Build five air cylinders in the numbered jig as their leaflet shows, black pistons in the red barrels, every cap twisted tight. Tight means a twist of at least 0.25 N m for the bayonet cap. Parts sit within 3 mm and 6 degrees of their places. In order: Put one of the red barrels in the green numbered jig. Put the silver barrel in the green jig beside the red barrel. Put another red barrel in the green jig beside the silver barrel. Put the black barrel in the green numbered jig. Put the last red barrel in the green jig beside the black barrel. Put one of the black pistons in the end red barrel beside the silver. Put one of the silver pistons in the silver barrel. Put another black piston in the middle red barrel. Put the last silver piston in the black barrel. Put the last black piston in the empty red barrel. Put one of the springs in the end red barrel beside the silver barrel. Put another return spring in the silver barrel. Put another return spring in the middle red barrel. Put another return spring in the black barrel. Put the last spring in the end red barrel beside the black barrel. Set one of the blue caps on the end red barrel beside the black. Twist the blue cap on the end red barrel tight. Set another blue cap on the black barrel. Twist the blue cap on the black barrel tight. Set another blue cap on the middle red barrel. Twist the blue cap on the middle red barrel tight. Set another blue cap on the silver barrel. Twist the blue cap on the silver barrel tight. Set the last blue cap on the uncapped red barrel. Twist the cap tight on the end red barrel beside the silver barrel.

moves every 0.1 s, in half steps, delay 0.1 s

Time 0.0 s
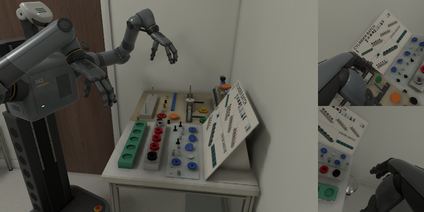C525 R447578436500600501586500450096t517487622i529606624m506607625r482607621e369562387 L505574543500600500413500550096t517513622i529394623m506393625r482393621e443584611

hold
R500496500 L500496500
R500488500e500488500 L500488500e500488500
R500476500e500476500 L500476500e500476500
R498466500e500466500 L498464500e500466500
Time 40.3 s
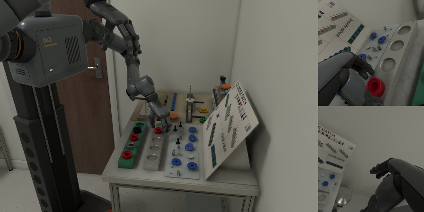C525 R469535429500600501588500453096t517487622i529606623m506607625r482607621e393519377 L499645494499600500427500568057t517490624i527417625m506417625r487460566e457571594

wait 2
Lt500498500i500502500m500503500
Lt500495500i500504500m500505500
Li500504500m500505500
Lt500496500i500505500m500506500
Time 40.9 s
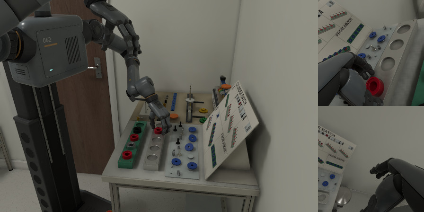C525 R469535429500600501588500453096t517487622i529606623m506607625r482607621e393519377 L499646494499600500427500568053t517488624i527419625m506419625r487460566e457572594

Lt500496500i500505500m500506500
Lt500496500i499506500m500506500
Lt500496500i499506500m500506500
Lt500496500i499506500m500506500
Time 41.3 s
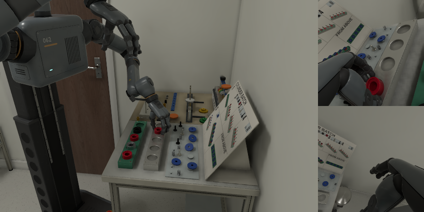C525 R469535429500600501588500453096t517487622i529606623m506607625r482607621e393519377 L499646494499600500427500568042t517484624i526424625m506426625r487460566e457572594

Lt500495500i499506500m500506500
Lt500500499i500502500m500506500
Lt500494499i500503499m500502499
Lt501487497i500506498m500504497r500500497
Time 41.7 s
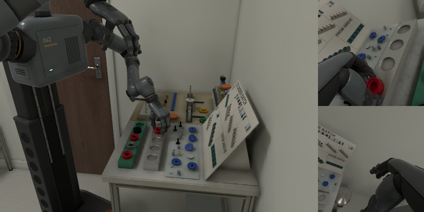C525 R469535429500600501588500453096t517487622i529606623m506607625r482607621e393519377 L499645494499600500427500568034t517482624i526430625m506432625r487460566e457572594

L498498500t502481497i499508498m500506497
L498488500t502483497r500500497
L498476500i499509498m500507498r500500497
L496464503r500500497
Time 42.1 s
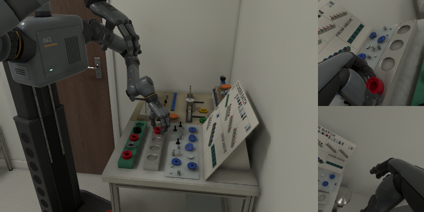C525 R469535429500600501588500453096t517487622i529606623m506607625r482607621e393519377 L499645494499600500427500568032t517479623i526430625m506432624r487460563e457571594

L492458510r500500497e507464515
L472468527
L453480545t501484497r500499497
L443490557
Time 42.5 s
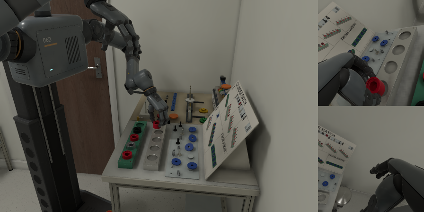C525 R470535428500600501588501453096t517487622i529606623m506607625r482607621e393518377 L496637496499600500427500568032t517480623i526430625m506432624r487460560e457565598

L440498560
L445502555r500499499
L453506545500500502500
L467514532
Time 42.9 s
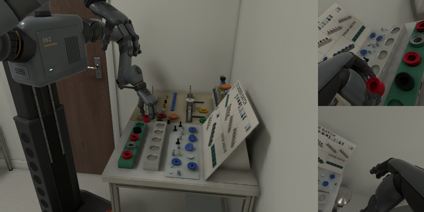C525 R469534429500600501588500453096t517487622i529606623m506607625r482607621e393518377 L483636509500600500427500568032t516480623i526430625m506432624r487459558e448553607

L479518520
L490514510
hold
hold
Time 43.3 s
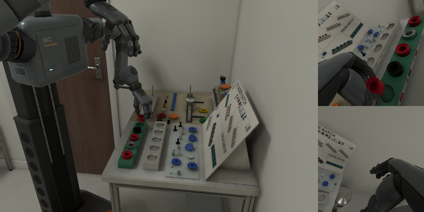C525 R469535429500600501588500453096t517487622i529606623m506607625r482607621e393518377 L478638514499600500427499568032t516480623i526430625m506432624r487458557e443551610

hold
L490510500
L482522499
L486522501e493520497
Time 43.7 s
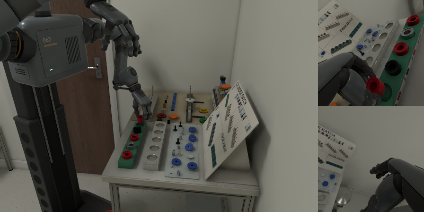C525 R469535428500600501588500453096t517487622i529606623m506607625r482607621e393518377 L477640514499600500427499568032t516480623i526430625m506432624r487458557e443552610

L494516501
L498514500
L500514500
L500516500
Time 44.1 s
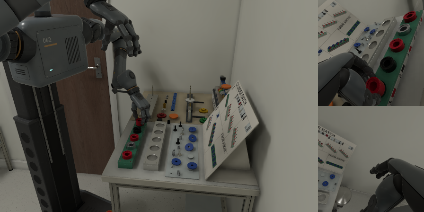C525 R469534429500600501588500453096t517487622i529606623m506607625r482607621e393519377 L475644514499600500427499568032t516480623i526430625m506432624r487458557e441555610

L500516500
L500510500
hold
hold
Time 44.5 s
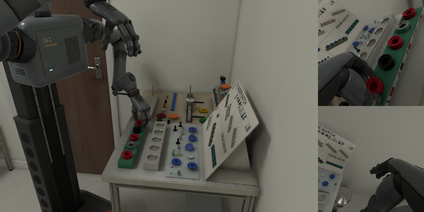C525 R469534429500600501588500453096t517487622i529606623m506607625r482607621e393519377 L475647514499600500427499568032t516480623i526430625m506432624r487458557e441558609

Lt502488498i499507498m500506498r500499499
L500498500t501496500i500502500m500502500r500499500
L500496500t500501500i500499500m500499500r500501500
L500494500i500499500r500501501
L500488500t500501500i500498500m500498500
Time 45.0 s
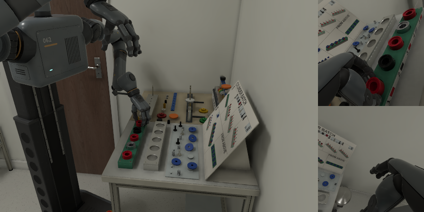C525 R469535429500600501588500453096t517487622i529606623m506607625r482607621e393519377 L475646514499600500427499568035t517481624i526429625m506431625r487458557e441558609

L500478500t500502500i500498500m500497500
L500458500t500505500i501494500m500493500r500500501
L500444500t500506500i501493500m500491500r500501505
L498462500t500502500r500502506
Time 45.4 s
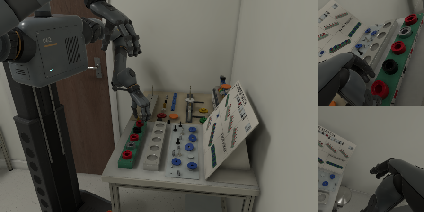C525 R469535429500600501588500453096t517487622i529606623m506607625r482607621e393519377 L475639514499600500427499568043t516485624i526425625m506426625r487458558e442553610

Lr500501506
Lr500500504
Lr500500503
hold
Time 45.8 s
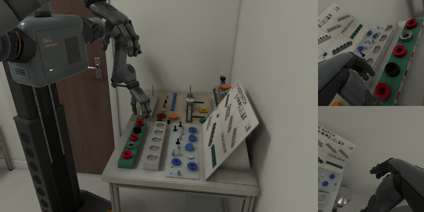C525 R469535429500600501588500453096t517487622i529606623m506607625r482607621e393519377 L475636514499600500427499568048t517486624i526421625m506421625r487460565e443548610

Lt500503501i500496501m500505498
Lt500511501i501487501m500521488
Lt500520500i502481500m500532469
Lt501522498i502482499m500527460
Lt500516497i501486498m500514468
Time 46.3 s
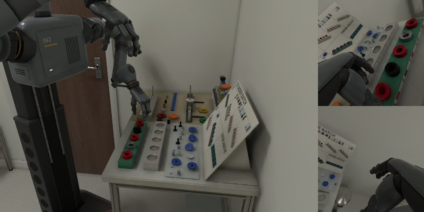C525 R469535428500600501588500453096t517487622i529606623m506607625r482607621e393519377 L475636514499600500427499568055t516497625i528408626m506443610r487460566e443548610

Lm500502484
Lt500503499m500501492
Lm500500495
L502500498t501498501i500503501
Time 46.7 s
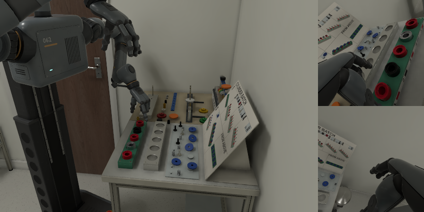C525 R469535429500600501588500453096t517487622i529606623m506607625r482607621e393519377 L475636514499600500427499568070t517512622i529396624m506456578r487460566e443548610

L516500489t500493502i499508501m500500499
L533500478t500489501i499511500
L549500465t500487501i499510500
L562500458498500498500
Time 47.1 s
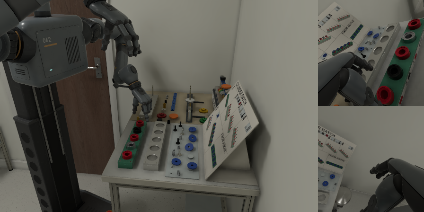C525 R469534429500600501588500453096t517487622i529606623m506607625r482607621e393519377 L478636512499600500427499568063t517509623i528403626m506456575r487460566e445551609

L572500450497500496500i499506499e541542466
L580500445497500496500t499496498i499509499e547544457
L581498443497500496500t499491499i499510499e546544453
L583498442497500496500t500489500i499512500e544542449
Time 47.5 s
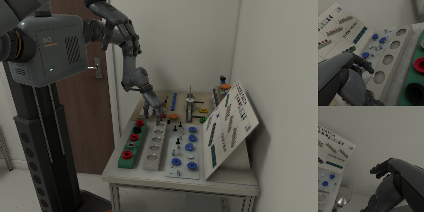C525 R469534429500600500588500453096t517487622i529606623m506607625r482607621e393519377 L492637502500600499427501568046t517497624i527413625m506456575r487460566e454561601

L581500443497500496500t500489500i499512500e543536446
L580502445497500496500t500490500i499512500e541532444
L570508451497500496500t500492500i499507500e535528447
L560514459497500496500t500492500i499504500
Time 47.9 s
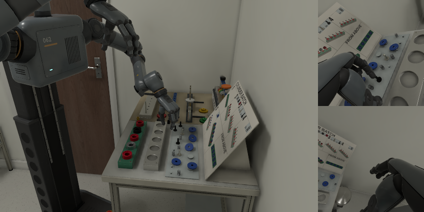C525 R469535429500600500588500453096t517487622i529606623m506607625r482607621e393519377 L512637488502600497427504568024t517483624i526430625m506456575r487460566e464569589

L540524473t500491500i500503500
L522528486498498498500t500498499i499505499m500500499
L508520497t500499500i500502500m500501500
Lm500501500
